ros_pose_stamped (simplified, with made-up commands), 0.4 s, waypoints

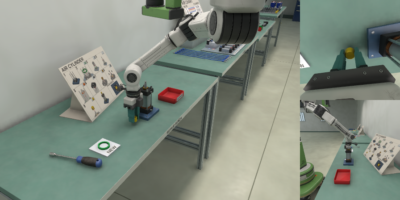R 795 -17 35, 0 0 -100, 28 -96 0, 29. Base. Camera -52 676 684, 65 -61 -45, -68 -73 1
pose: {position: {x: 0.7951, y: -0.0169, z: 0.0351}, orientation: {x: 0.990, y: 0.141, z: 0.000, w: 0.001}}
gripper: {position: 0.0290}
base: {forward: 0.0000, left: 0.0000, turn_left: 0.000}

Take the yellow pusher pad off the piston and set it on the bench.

pose: {position: {x: 0.7943, y: -0.0152, z: 0.0152}, orientation: {x: 0.990, y: 0.141, z: 0.002, w: 0.000}}
gripper: {position: 0.0002}
base: {forward: 0.0001, left: 0.0001, turn_left: 0.000}
